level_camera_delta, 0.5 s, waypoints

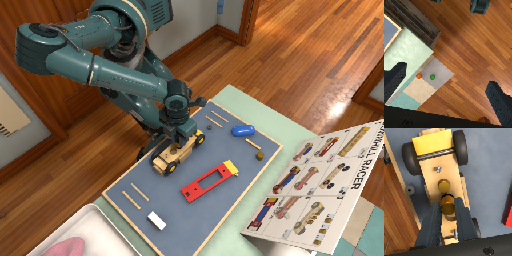R -42 659 430, 0 100 0, 75 0 -66, 19. L 104 426 851, 0 100 0, 20 0 98, 110. Base. Camera 758, 0 81 59, 100 0 0

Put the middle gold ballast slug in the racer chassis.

R500507500500500500495 B500500500
